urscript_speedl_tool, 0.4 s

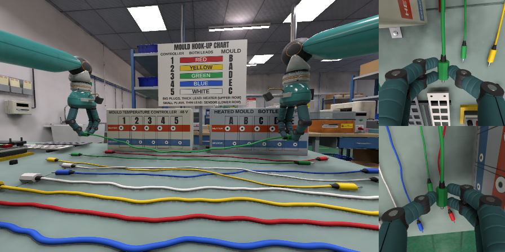R 307 45 376, 1 100 3, 13 -4 99, 12, tips 0 -15 145, 12 15 147, -12 14 146. L -397 44 480, 1 100 5, -21 5 -98, 12, tips 0 17 145, 12 -13 147, -12 -11 147. Base. Camera 127, 0 5 100, 100 0 0

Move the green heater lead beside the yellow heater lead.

speedl(in_tool([-0.005, -0.061, -0.076, 0.06, -0.04, -0.04]), a=5) # right
rq_move(255) # right
set_thumb([0.000, 0.000, 0.000]) # right
set_index([0.000, 0.000, 0.000]) # right
set_middle([0.000, 0.000, 0.000]) # right
speedl(in_tool([0.004, 0.093, -0.075, -0.07, -0.04, -0.15]), a=5) # left
rq_move(255) # left
set_thumb([0.000, 0.000, 0.000]) # left
set_index([0.000, 0.003, -0.002]) # left
set_middle([0.000, 0.000, 0.000]) # left
set_base([0.000, 0.000, 0.000])
